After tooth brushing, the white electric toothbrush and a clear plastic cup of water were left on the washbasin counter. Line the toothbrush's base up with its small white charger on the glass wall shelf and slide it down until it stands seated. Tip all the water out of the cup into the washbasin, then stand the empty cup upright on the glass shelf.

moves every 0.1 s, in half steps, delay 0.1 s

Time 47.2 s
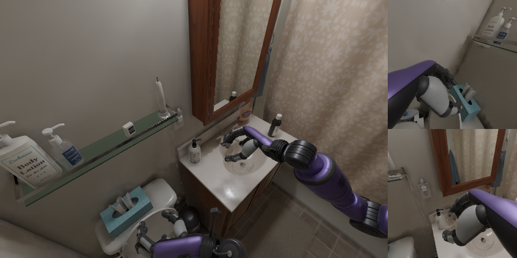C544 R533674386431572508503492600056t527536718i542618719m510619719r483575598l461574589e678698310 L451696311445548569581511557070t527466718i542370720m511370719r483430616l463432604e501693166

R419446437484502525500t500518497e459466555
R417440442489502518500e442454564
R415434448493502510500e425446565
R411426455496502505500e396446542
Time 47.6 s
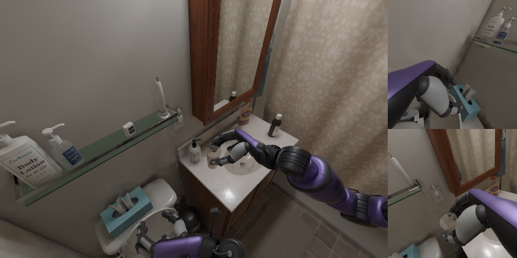C544 R514661373420560506509502600056t526536718i542618719m510620719r483575598l461574589e669692318 L451696311445548569581511557070t527466718i542370720m511370719r483430616l463432604e501693166

R410422459498502501500e377448516
R410420459498502499500e372444504
R412420460501502498500e376440497
R419426464500504500500e390440493
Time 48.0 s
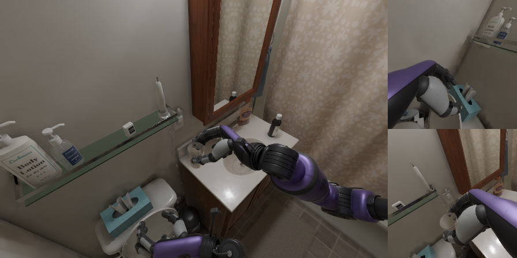C544 R494645365419559508513505599056t525536718i542618719m510620719r483575598l461574589e645682321 L451696311445548569581511557070t527466718i542370720m511370719r483430616l463432604e501693166

R425432465502504501500e405440497
R428436467502504501500t503518497e425424530
R430436469501504502500e439402559
R432434470501504502500e445386567
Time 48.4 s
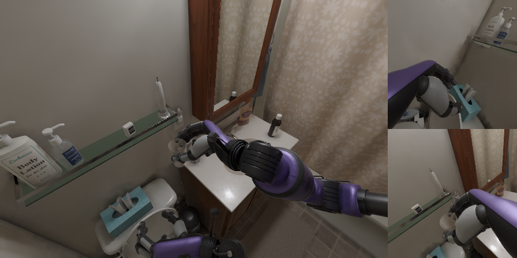C544 R477630358420559512518504598056t526536718i542618719m510620719r483575598l461574589e623668322 L451696311445548569581511557070t527466718i542370720m511370719r483430616l463432604e501693166

R432436470500502500500e446376563
R432434470498500499500e445370553
R432434470498500499500e446366541
R431434472499500498500e448362529
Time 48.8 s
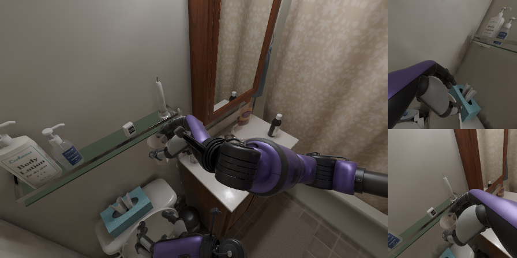C544 R461617351420558517523504597056t526536718i542618719m510620719r483575598l461574589e610642334 L451696311445548569581511557070t527466718i542370720m511370719r483430616l463432604e501693166

R432436476499500498500e449360516
R430438482e454362507
R430438490498498499500e459366496
R426442503e459364484
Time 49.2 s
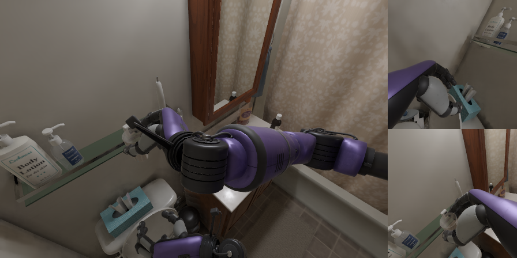C544 R444604347421558520527503596056t526536718i542618719m510620719r483575598l461574589e598611336 L451696311445548569581511557070t527466718i542370720m511370719r483430616l463432604e501693166

R416444515e461366470
R416454530498496499500e463382456
R427466541e464406446 Le498498514
R437482546e467434440
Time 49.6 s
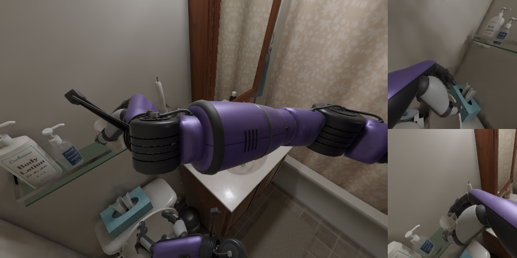C544 R425594351422559520527503596056t526536718i542618719m510620719r483575598l461574589e589582329 L451696311445548569581511557070t527466718i542370720m511370719r483430616l463432604e501693166

R447502545e463456435
R459520540e467484436
R475536528e471516448
R491540518
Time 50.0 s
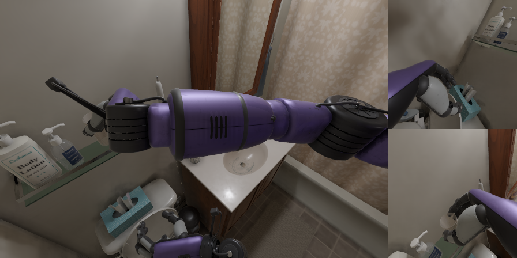C544 R412597360422560518526504597056t526536718i542618719m510620719r483575598l461574589e583569317 L451696311445548569581511557070t527466718i542370720m511370719r483430616l463432604e501693166

R502546507
R506540502
R505532497
R504524495
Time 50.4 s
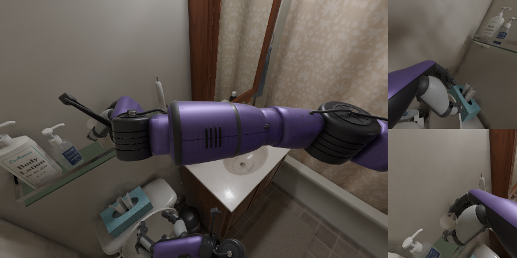C544 R411606363421559519526504597056t526536718i542618719m510620719r483575598l461574589e582574317 L451696311445548569581511557070t527466718i542370720m511370719r483430616l463432604e500693166

R504516495498500499500
R506508495
R506506495t500518497i498490498m500494498
hold
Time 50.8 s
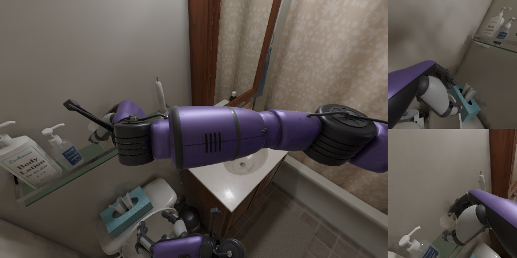C544 R411608362421558519526504597056t527536718i542619719m510620719r483575598l461574589e582576318 L451696311445548569581511557070t527466718i542370720m511370719r483430616l463432604e500693166

hold
hold
Rt500512498i499493499m500496499
Rt500504500i500498500m500499500l501500500
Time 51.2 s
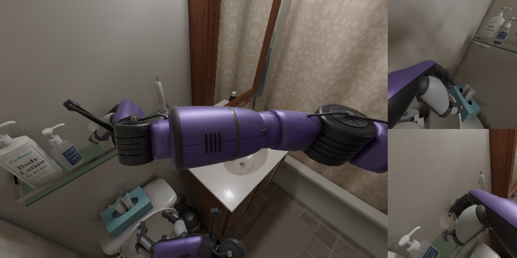C544 R411608362421558519526504597057t527536718i542619720m510620719r483575598l461574589e582576318 L451696311445548569581511557070t527466718i542370720m511370719r483430616l463432604e500693166

Rt500499500i500501500m500501500l500500501
Rt500498500i500502500m500502500l500500501
Rt500497500i500503500m500503500l501500500
Rt500496500i500505500m500505500r500499501l501500500
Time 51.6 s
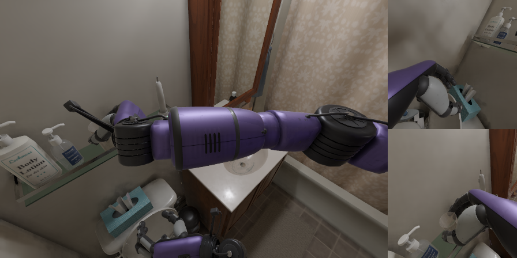C544 R411609362421559518526504597062t528534718i542621720m511622719r482575598l461574590e582576317 L451696311445548569581511557070t527466718i542370720m511370719r483430616l463432604e500693166

Rt499489500i499515500m500514500r500500505l500500504
Ri499516499m500515500r500499507l501496508
Rt499495499r500494508l502494508
Rr500497509l502497508
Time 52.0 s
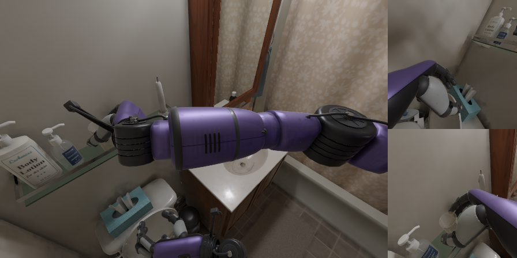C544 R411609362421559518526504597087t527524718i541637719m511637719r483574604l461571596e582576317 L451696311445548569581511557070t527466718i542370720m511370719r483430616l463432604e500693166

Rt500501500i500501500r500498508l501499507
Rr500501506l501500503
Rr500500504l501500502
hold
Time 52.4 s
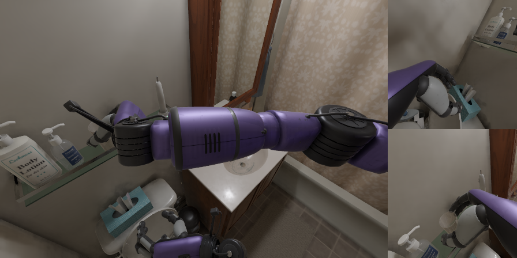C544 R411609362421559518526504597088t526524718i541639719m511639719r483571614l463568603e582576317 L451696311445548569581511557070t527466718i542370720m511370719r483430616l463432604e500693166

R507496498l500500501
R507496496l500500501
R510492495
R521486494
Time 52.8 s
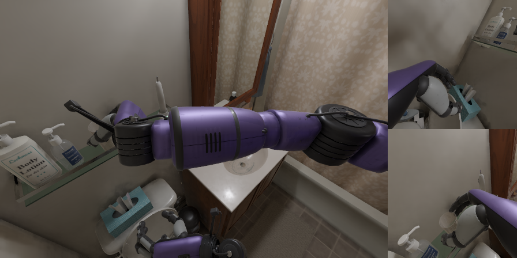C544 R411609362421559518526504597088t526524718i541639719m511639719r483571615l463569604e582576318 L451696311445548569581511557070t527466718i542370720m511370719r483430616l463432604e500693166

R532476491
R547470489
R559466482e524490538
R569468477e534492547
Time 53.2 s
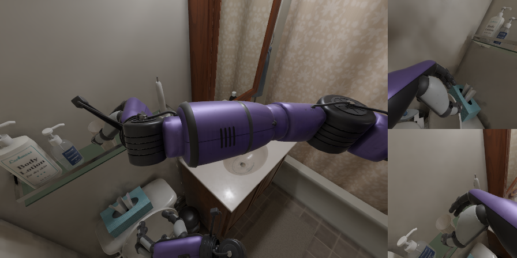C544 R419604360421558519526504596088t526524718i541639719m511639719r483571616l463569604e587575326 L451696311445548569581511557070t527466718i542370720m511370719r483430616l463432604e500693166

R579470471e539494551
R585478466e542498550
R585480466e538496542
R574486469e530500532
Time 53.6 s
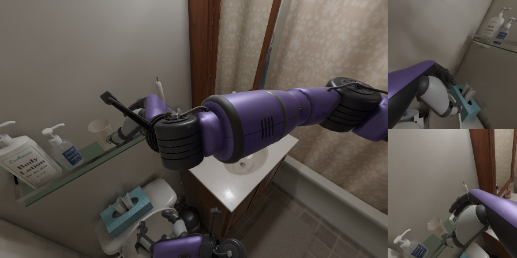C544 R437598354420557520526504596088t527524718i541639719m511639719r483571616l463569604e599571341 L451696311445548569581511557070t527466718i542370720m511370719r483430616l463432604e501692165

R555486476
R529492488
R509498496
hold
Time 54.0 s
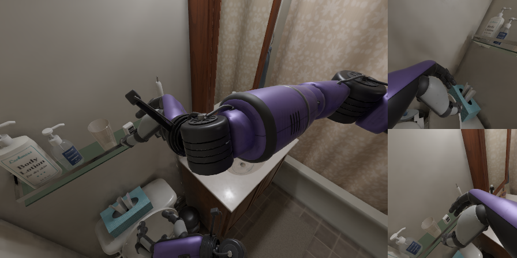C544 R447596350420558519526504597088t527524718i541639719m511639719r483571616l463569604e606570348 L451696311445548569581511557070t527466718i542370720m511370719r483430616l463432604e500693166

hold
R504496495
hold
hold
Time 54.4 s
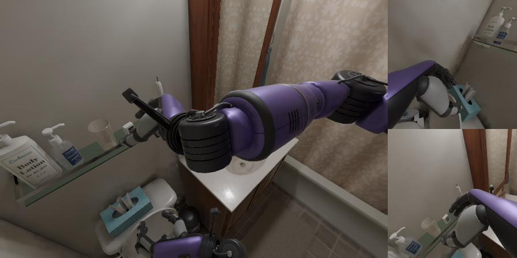C544 R447596350421559518526504597088t527524718i541639719m511639719r483571616l463569604e605569347 L451696311445548569581511557070t527466718i542370720m511370719r483430616l463432604e500693166

hold
hold
hold
hold
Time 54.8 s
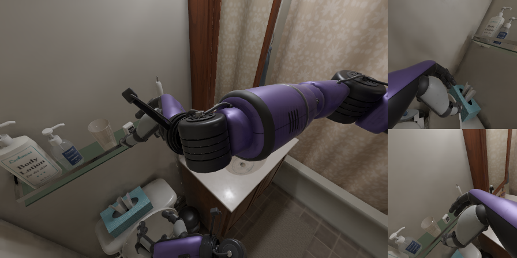C544 R447596350421559518526504597088t527524718i541639719m511639719r483571616l463569604e605569347 L451696311445548569581511557070t527466718i542370720m511370719r483430616l463432604e501693166

hold
hold
hold
hold
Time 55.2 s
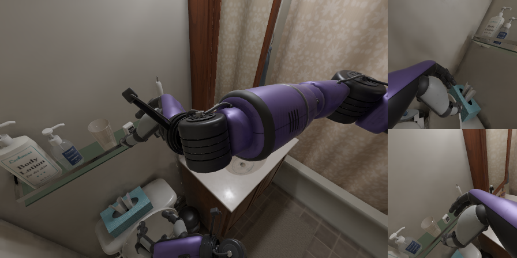C544 R447596350421559518526504597088t527524718i541639719m511639719r483571616l463569604e605569347 L451696311445548569581511557070t527466718i542370720m511370719r483430616l463432604e500693166

hold
hold
hold
hold
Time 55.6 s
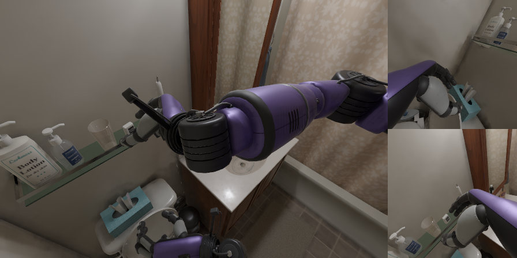C544 R447596350421559518526504597088t527524718i541639719m511639719r483571616l463569604e605569347 L451696311445548569581511557070t527466718i542370720m511370719r483430616l463432604e500693166

done
